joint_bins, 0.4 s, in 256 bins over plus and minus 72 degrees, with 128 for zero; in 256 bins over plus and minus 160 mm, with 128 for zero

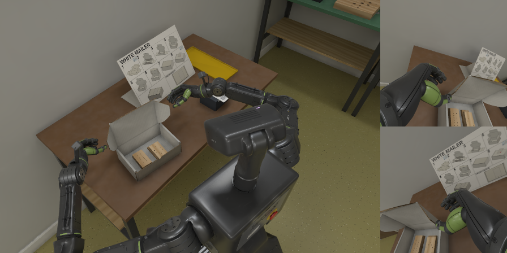R joints 54 58 -52 100 80 -35 71, 580 -181 1049, 15 87 -46, 97 -23 -12, 39, tips 15 20 124, 21 74 125, 4 74 126, -12 74 122, -27 77 110. L joints 53 58 -49 98 82 -37 67, 582 192 1049, 15 -87 -46, -97 -23 12, 39, tips 14 -20 125, 21 -74 125, 4 -74 126, -13 -74 122, -27 -76 109. Torso joints 437. Base. Camera -193 379 1984, 49 -42 -76, -65 -76 0

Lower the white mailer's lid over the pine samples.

134 108 137 87 175 101 61 103 128 128 128 128 128 128 128 128 128 128 128 128 128 128 128 135 107 137 86 169 99 65 103 128 128 128 128 128 128 128 128 128 128 128 128 128 128 128 128 128 128 128
